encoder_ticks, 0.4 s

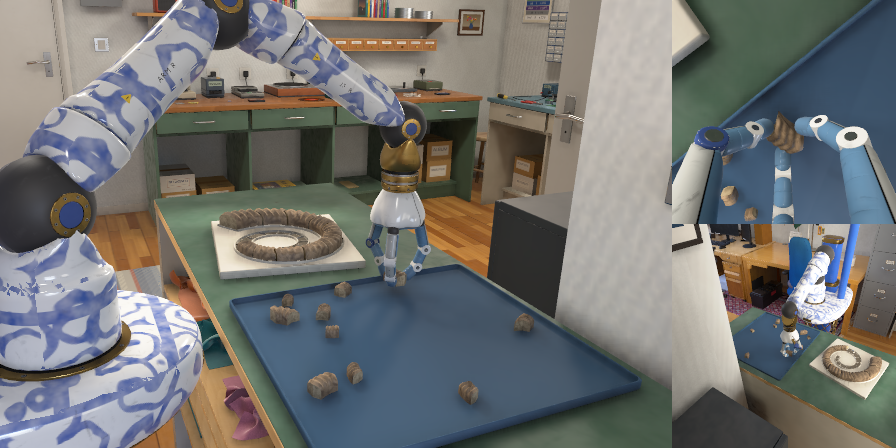R joints -34 46 -32 87 30 55 61, 587 134 37, 0 1 -100, 36 -93 0, 27, tips 0 -21 146, 19 10 146, -20 10 146. Torso joints 529. Base. Camera 107 -688 441, 39 86 -32, 91 -40 2
1667,2571,1680,3037,2386,2671,2743,27,0,-21,146,19,10,146,-20,10,146,529,0,0,2048

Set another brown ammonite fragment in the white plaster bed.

1596,2511,1649,3060,2361,2708,2833,12,0,-17,144,11,8,143,-11,6,143,529,0,0,2048
